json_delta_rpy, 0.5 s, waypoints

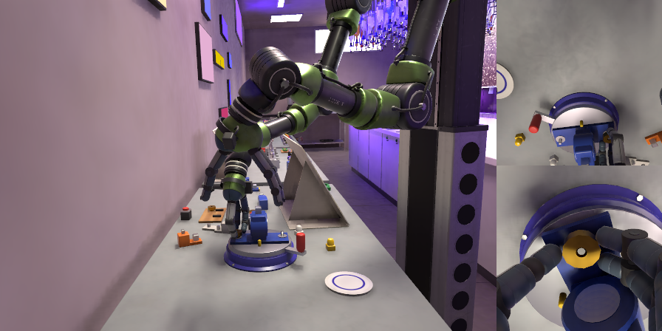R 565 78 74, 0 0 -100, -50 -87 0, 27, tips 0 -23 145, 12 22 147, -12 22 147. L 600 320 233, 0 0 -100, 86 -50 0, 126, tips 0 75 145, 12 -74 147, -12 -74 147. Base. Camera 743 989 415, -23 -96 -18, -97 24 -4

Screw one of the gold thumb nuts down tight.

{"right": {"position": {"x": 0.0, "y": -1.2, "z": 0.9}, "rotation": {"roll": 0.2, "pitch": -0.1, "yaw": 11.7}, "grip": 0.24, "thumb": {"thumb_x": 0.0, "thumb_y": -1.6, "thumb_z": 0.0}, "index": {"index_x": 0.0, "index_y": 1.2, "index_z": 0.0}, "middle": {"middle_x": 0.0, "middle_y": 2.3, "middle_z": 0.0}}, "left": {"position": {"x": 0.2, "y": 0.0, "z": 0.0}, "rotation": {"roll": 0.1, "pitch": 0.0, "yaw": 0.0}}, "base": {"forward": 0.1, "left": 0.0, "turn_left": 0.0}}
